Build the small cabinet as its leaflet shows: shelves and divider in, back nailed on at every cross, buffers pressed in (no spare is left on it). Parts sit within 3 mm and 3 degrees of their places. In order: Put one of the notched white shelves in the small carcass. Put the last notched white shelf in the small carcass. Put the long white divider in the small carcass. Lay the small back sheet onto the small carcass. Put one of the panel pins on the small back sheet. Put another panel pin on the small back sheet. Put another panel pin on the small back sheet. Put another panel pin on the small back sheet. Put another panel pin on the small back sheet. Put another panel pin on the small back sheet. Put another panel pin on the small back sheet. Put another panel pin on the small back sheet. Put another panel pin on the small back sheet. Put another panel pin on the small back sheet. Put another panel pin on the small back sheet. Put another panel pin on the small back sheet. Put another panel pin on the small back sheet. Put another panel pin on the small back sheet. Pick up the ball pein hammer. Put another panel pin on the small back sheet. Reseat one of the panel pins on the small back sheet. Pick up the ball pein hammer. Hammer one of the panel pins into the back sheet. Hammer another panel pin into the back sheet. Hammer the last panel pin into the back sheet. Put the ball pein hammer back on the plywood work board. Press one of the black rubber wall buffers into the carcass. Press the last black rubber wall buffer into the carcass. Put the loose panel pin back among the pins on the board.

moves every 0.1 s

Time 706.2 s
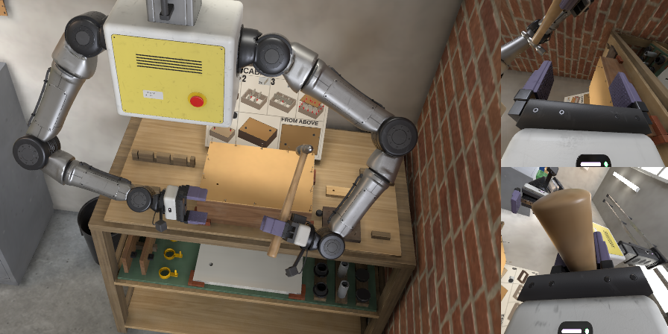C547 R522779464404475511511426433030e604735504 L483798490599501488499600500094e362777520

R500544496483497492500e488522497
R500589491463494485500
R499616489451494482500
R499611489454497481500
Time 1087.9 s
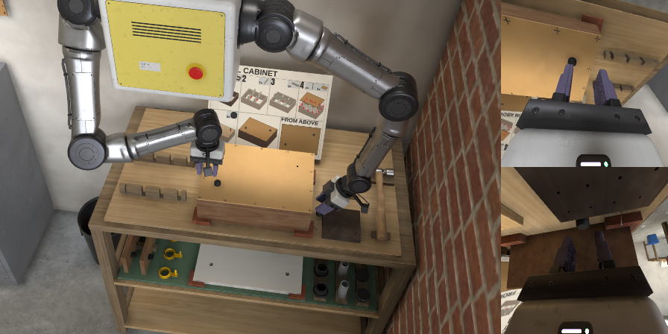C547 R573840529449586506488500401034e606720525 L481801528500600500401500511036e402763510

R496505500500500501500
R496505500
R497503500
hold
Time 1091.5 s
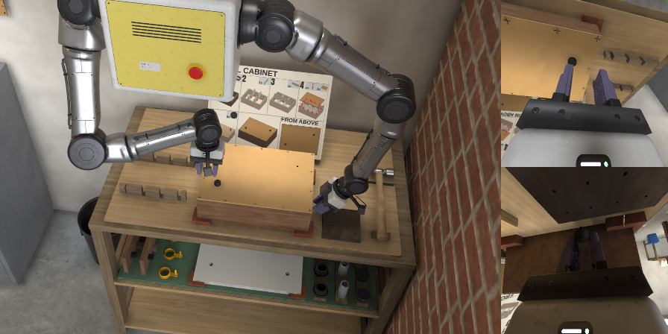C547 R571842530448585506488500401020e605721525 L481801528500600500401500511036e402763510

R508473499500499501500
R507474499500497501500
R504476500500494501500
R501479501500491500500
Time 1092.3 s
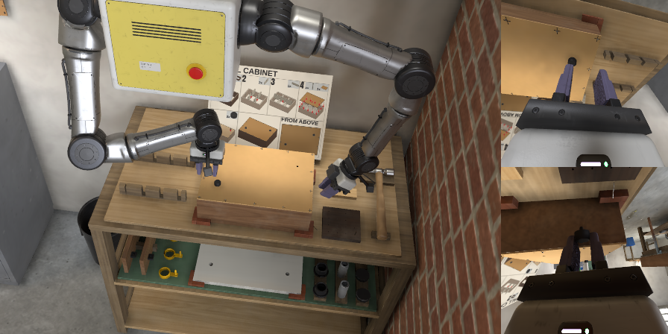C547 R573822530448585495509500400020e612704529 L481801528500600500401500511036e402763510

R500480502500489500500
R499480502500489501500
R498482504500489501500
R494485507500490500500
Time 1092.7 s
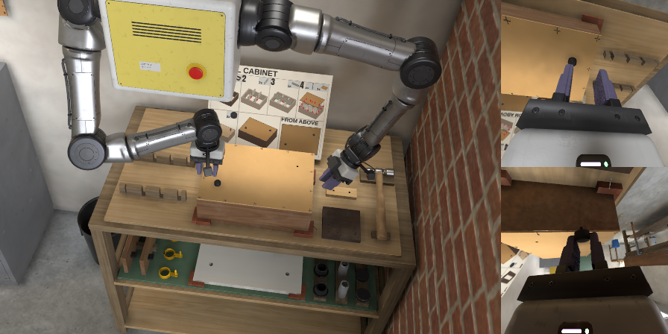C547 R573814531449585487525500403020e614696530 L481801528500600500401500511036e402763510

R488491514500490500500
R482497519500490500500
R479500522500491500500
R479500522500491500500
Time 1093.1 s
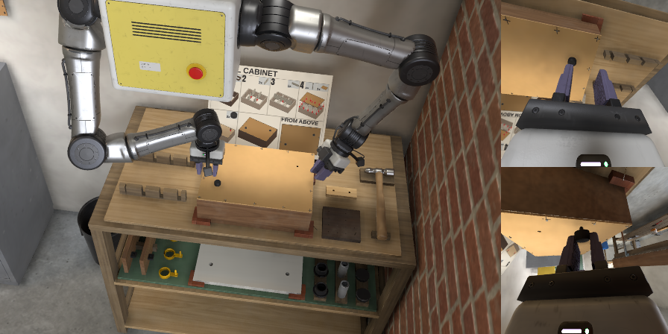C547 R566813539451585481537500407020e614697534 L481801528500600500401500511036e402763510

R481500522500491500500
R480500522500491500500 L500500500
R480500521500491500500
R480500521500491500500
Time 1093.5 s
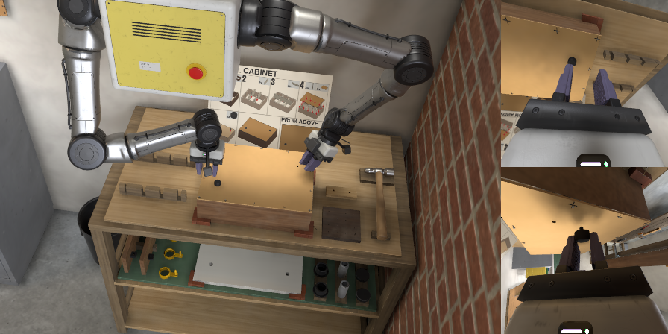C547 R558813548454585475549500413020e613701539 L481801528500600500401500511036e402763510

R482503521500493500500
R483505521500495500500e494514521
R487507517500497500500
R492507512
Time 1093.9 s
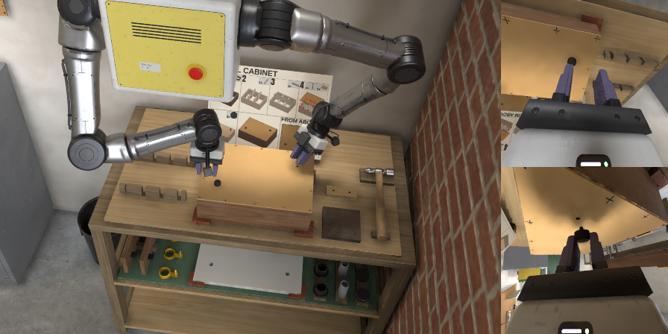C547 R552815556456585472555500416020e611706547 L481801528500600500401500511036e402764510

R496505505
hold
hold
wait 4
R501500500
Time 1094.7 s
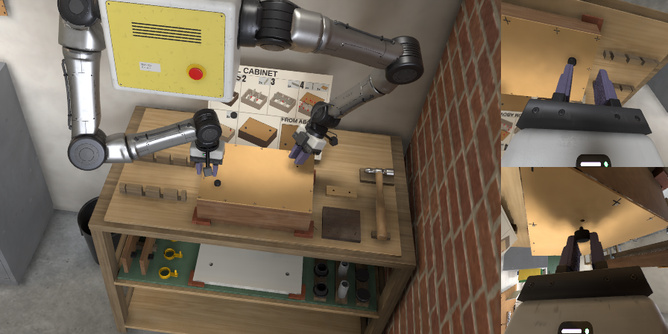C547 R551816556456585472555500416020e610708549 L481801528500600500401500511036e402764510

R501501500
R502503500
R502504499
R501504499
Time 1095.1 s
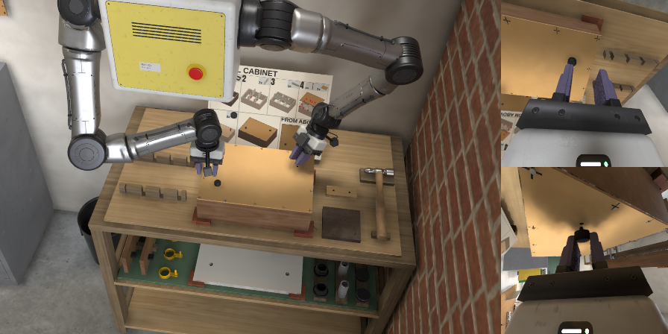C547 R552817556456585472555500416020e610708549 L481801528500600500401500511036e402764510

R501503499
R500502500
hold
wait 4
R500501500
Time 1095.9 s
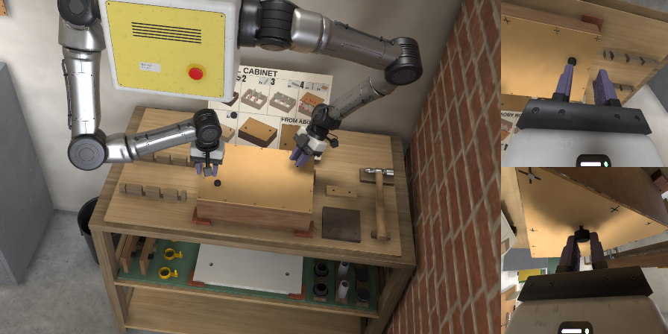C547 R552817556456585472555500416020e610709549 L481801528500600500401500511036e402764510

R500502500
R500502500
R500502500
R500502500
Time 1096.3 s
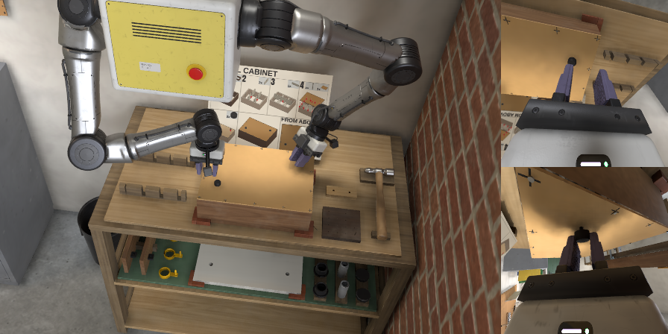C547 R552818556456585472555500416020e610709549 L481801528500600500401500511036e402764510

R500503500
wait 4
R500502501
hold
R501502499
R500502499
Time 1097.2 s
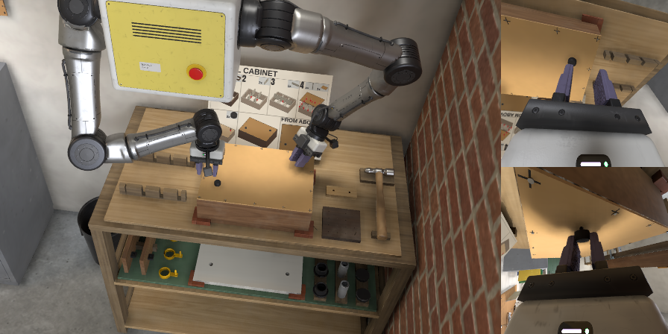C547 R552818556456585472555500416020e610710549 L481801528500600500401500511036e402764510

hold
R499502500
hold
R498503499
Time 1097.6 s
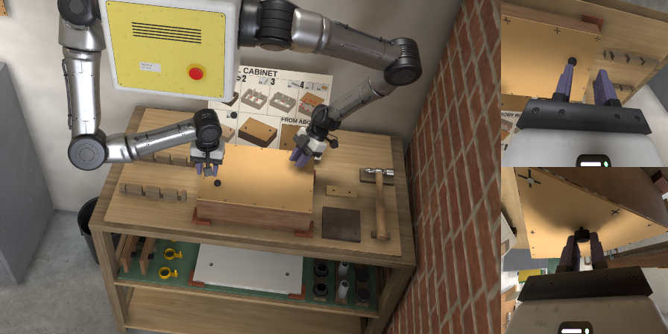C547 R552818556456585472555500416020e610710549 L481801528500600500401500511036e402764510

R498502500
R499502501
R499502502
hold
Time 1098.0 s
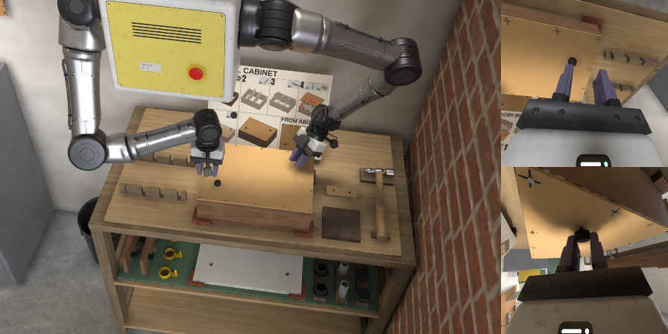C547 R552818556456585471555500416020e610710549 L481801527500600500401500511036e402764510

R500503501
R501502501
R501502502
R501502501
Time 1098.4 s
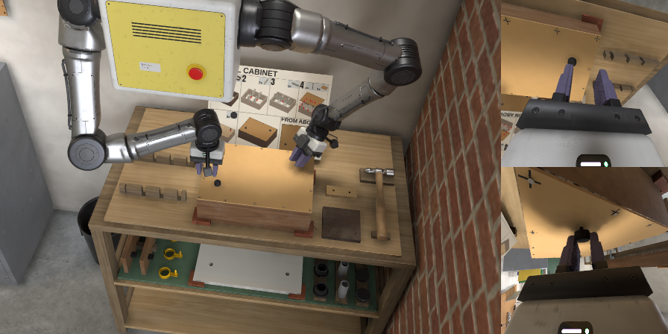C547 R552818556456585471555500416020e610710549 L481801527500600500401500511036e402764510

R502502500
hold
R502503499
R502502498
hold
